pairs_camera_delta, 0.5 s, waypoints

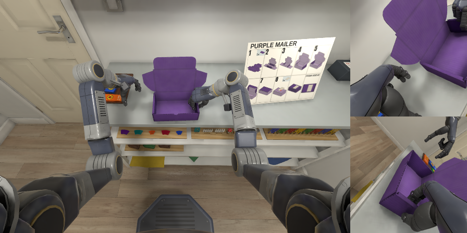R 106 -48 741, -8 42 90, -100 -8 -5, 4, tips 15 35 124, 24 54 125, 6 56 125, -10 41 57, -21 40 52. L -199 -95 678, 1 57 82, -43 74 -51, 83, tips 15 3 124, 24 -96 125, 6 -96 125, -10 -40 66, -21 -39 60. Base. Head 0 55. Camera 1415, 0 -57 -82

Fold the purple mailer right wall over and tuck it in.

R: position x=-2 y=-22 z=+16 rotation rx=+0.2 ry=-1.1 rz=-1.5 grip=-4 thumb thumb_x=+2 thumb_y=+19 thumb_z=-7 index index_x=-2 index_y=-9 index_z=-4 middle middle_x=-1 middle_y=-8 middle_z=-4 ring ring_x=+0 ring_y=+1 ring_z=-1 little little_x=+0 little_y=+1 little_z=-1 | L: position x=-73 y=-13 z=+8 rotation rx=-0.3 ry=-11.7 rz=-16.4 grip=+1 thumb thumb_x=+0 thumb_y=+0 thumb_z=+0 index index_x=+0 index_y=-1 index_z=-1 middle middle_x=+0 middle_y=+0 middle_z=+0 ring ring_x=+0 ring_y=+1 ring_z=+0 little little_x=+0 little_y=-1 little_z=+0 | base forward=+0 left=+0 turn_left=+0.0
